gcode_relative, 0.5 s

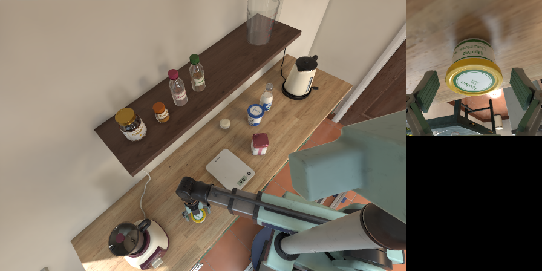R -64 535 42, -22 -21 -95, 70 -72 0, 94. Base. Camera -171 347 1060, 43 30 -85, 42 -90 -10

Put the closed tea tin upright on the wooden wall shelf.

G91 G1 X7.9 Y-3.4 Z24.4 A0.0 B0.0 C0.0 S95.7
